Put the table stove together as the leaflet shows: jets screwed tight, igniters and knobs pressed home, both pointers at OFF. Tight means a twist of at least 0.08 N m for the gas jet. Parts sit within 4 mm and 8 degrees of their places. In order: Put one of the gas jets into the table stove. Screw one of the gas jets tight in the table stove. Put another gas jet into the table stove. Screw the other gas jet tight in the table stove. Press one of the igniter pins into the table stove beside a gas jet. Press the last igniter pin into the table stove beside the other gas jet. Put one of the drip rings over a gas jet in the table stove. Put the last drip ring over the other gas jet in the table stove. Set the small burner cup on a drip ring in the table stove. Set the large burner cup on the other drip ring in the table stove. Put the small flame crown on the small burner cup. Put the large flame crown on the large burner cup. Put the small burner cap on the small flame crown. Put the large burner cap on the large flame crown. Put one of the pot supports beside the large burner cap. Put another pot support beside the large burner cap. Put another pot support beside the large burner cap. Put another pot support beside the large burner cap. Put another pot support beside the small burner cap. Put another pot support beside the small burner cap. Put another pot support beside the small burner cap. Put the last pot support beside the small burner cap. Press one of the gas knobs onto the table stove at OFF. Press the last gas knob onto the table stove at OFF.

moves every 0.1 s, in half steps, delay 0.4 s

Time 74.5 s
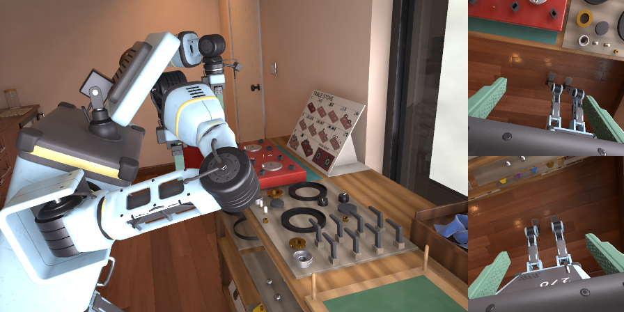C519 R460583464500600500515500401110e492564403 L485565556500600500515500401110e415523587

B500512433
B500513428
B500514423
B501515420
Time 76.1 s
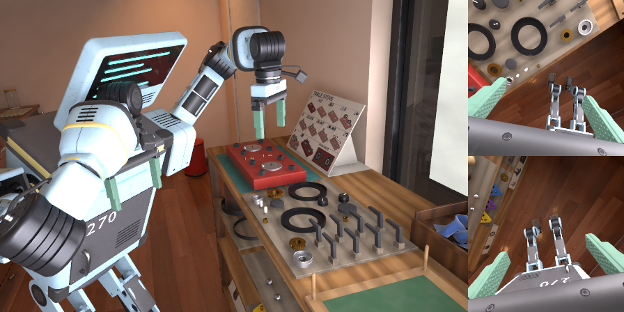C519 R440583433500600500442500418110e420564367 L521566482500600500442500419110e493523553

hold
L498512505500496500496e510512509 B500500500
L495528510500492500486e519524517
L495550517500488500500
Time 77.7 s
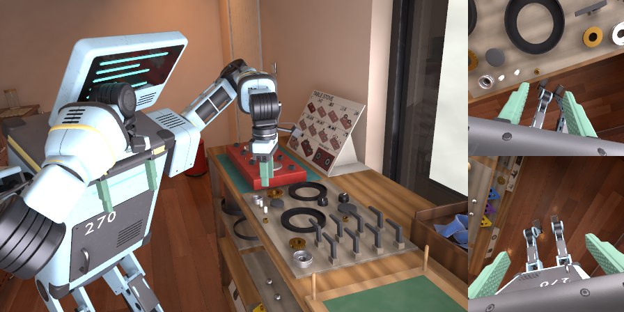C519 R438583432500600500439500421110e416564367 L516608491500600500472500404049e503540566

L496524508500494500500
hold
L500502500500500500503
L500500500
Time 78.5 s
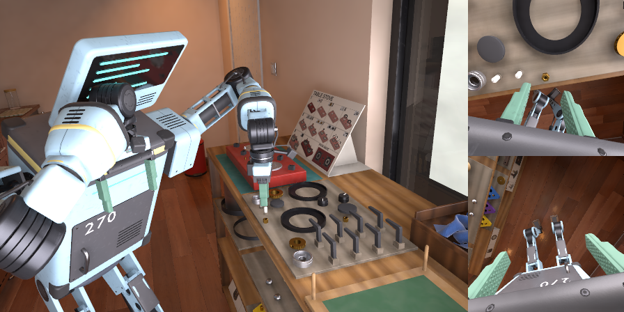C519 R438583431500600500439500421110e416564367 L514622496500600499483499401045e504546569

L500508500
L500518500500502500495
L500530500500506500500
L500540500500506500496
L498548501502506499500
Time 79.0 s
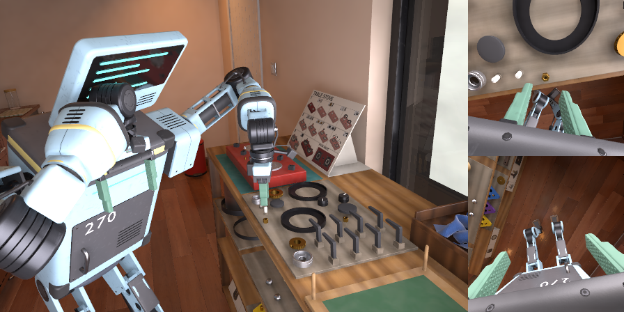C519 R438583432500600500439500421110e416564367 L514622496500600499483499401040e504546569

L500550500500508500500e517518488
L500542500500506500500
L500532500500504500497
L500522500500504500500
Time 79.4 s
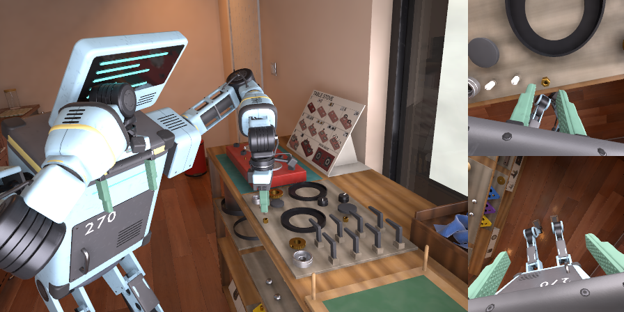C519 R438583432500600500439500421110e416564367 L514631496500600500479500402031e507547567

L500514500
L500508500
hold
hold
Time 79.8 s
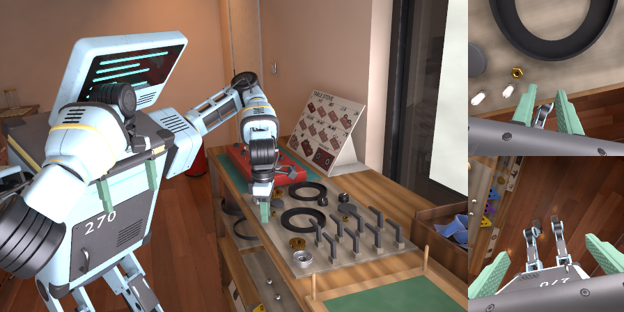C519 R438583432500600500439500421110e416564367 L514638496500600500475500403028e509550565

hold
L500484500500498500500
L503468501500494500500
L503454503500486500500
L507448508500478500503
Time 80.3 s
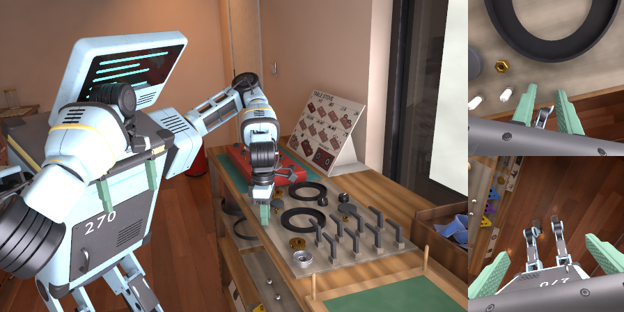C519 R438583432500600500439500421110e416564367 L514639496500600500475500403028e510550564

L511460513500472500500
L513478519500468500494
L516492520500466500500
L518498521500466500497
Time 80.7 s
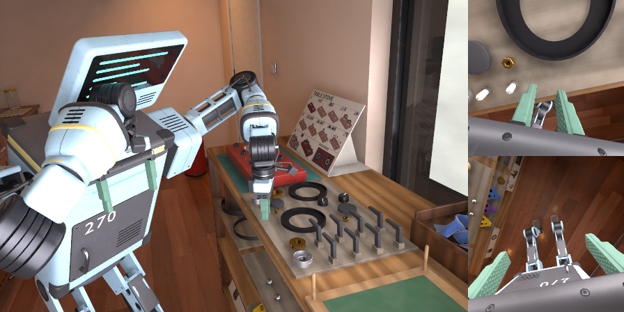C519 R438583431500600500439500421110e416564367 L515632496500600500482500402028e506548568

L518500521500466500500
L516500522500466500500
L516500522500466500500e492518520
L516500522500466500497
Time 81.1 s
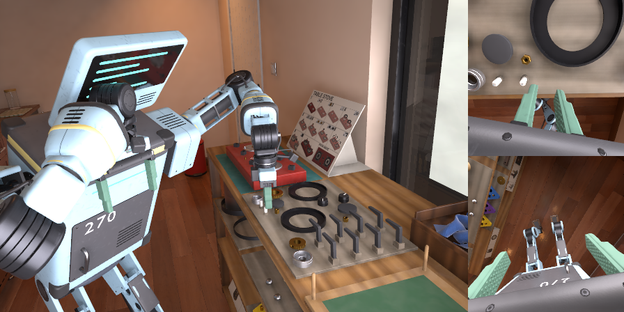C519 R438583432500600500439500421110e416564367 L518627500500600500506500400024e504549573

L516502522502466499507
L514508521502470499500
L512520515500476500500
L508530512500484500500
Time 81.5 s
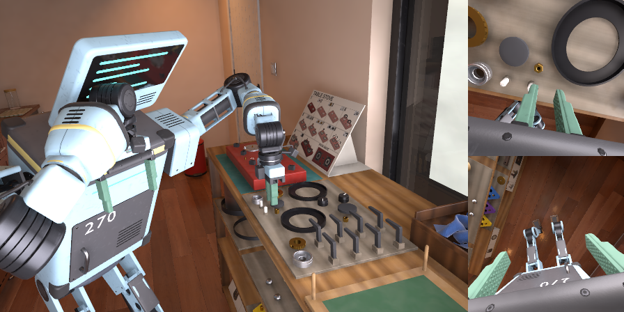C519 R438583431500600500439500421110e416564367 L522627505500600499531499405021e502553578

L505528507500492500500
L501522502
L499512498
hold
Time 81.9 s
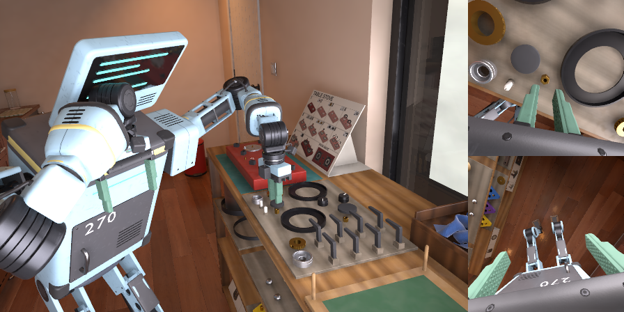C519 R438583432500600500439500421110e416564367 L524630509500600500550500413021e502556580

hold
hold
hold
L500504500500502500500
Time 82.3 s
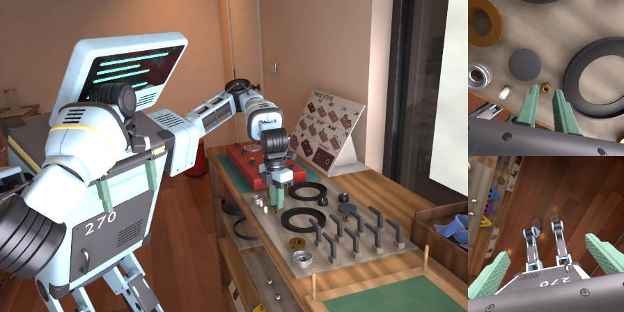C519 R438583431500600500439500421110e416564367 L525634509500600500552500414021e503556579

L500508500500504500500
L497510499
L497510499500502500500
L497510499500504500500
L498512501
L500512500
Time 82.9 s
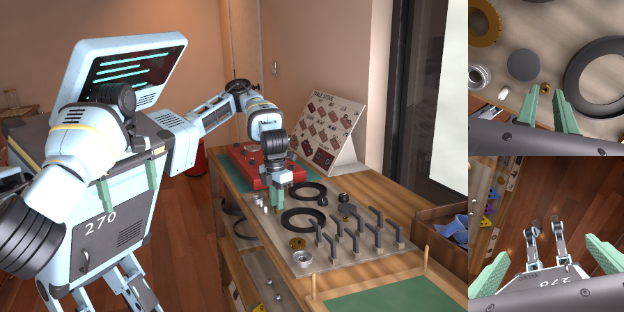C519 R438583432500600500439500421110e416564367 L525635509500600500550500414021e503557579

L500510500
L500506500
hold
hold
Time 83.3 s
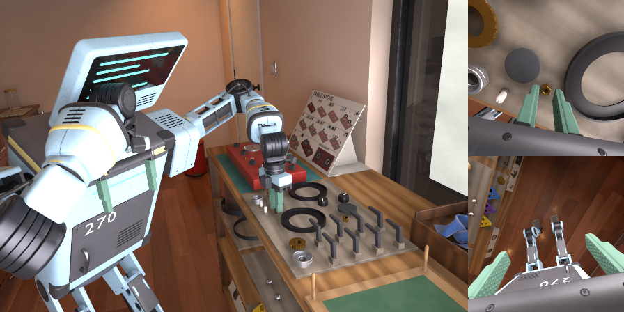C519 R438583431500600500439500421110e416564367 L524638509500600500549500413021e503557578

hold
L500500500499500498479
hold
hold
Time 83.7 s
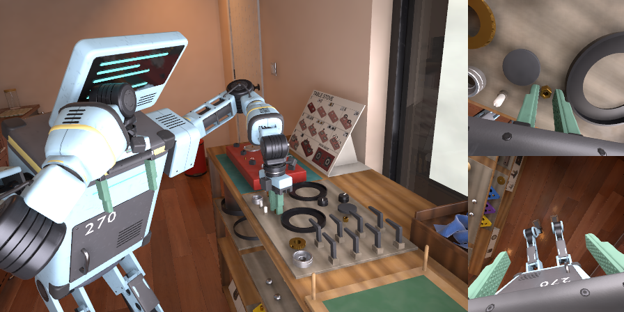C519 R438583432500600500439500421110e416564367 L524639509500600500549500413021e504557578

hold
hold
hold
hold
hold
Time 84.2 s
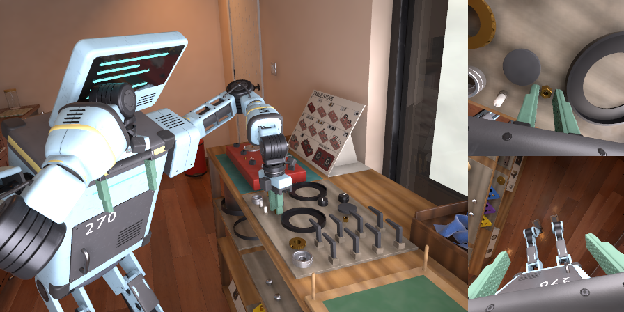C519 R438583432500600500439500421110e416564367 L524639509501600500549499413021e504558579

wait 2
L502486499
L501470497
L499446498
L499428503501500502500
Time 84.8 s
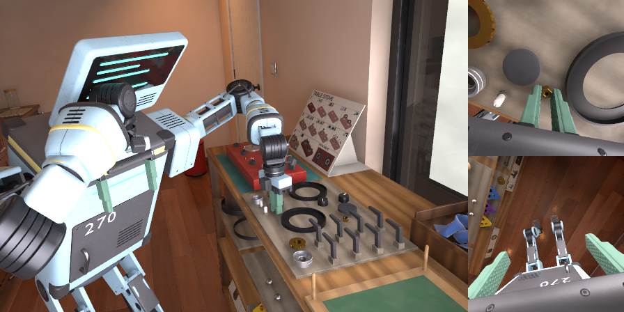C519 R438583432500600500439500421110e416564367 L524639509501600500549499413015e504557579

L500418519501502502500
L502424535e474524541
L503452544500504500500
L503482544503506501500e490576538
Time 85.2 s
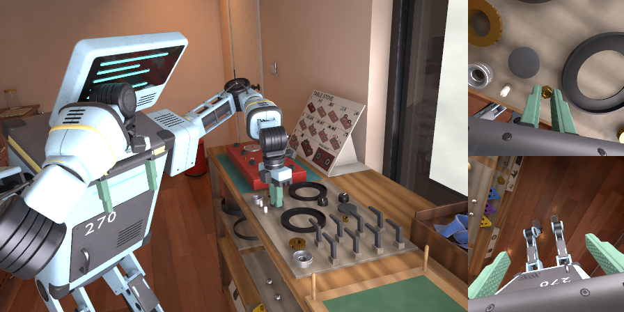C519 R438583431500600500439500421110e416564367 L524628509501600500549499413015e501555580

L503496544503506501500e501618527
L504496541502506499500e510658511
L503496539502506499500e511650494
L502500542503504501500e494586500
